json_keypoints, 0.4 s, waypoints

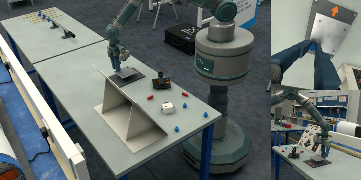R 605 -299 66, 0 0 -100, 0 100 0, 18. Base. Camera 1262 1044 915, -41 -72 -56, -83 55 -9
{"arm": {"points": [604.2, -298.7, 185.9, 604.6, -318.1, 66.0, 604.6, -280.0, 65.9]}, "base": [0.0, 0.0, 0.000]}

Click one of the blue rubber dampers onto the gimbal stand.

{"arm": {"points": [604.2, -298.5, 182.7, 604.6, -313.6, 62.8, 604.5, -284.2, 62.7]}, "base": [0.0, -0.1, 0.000]}
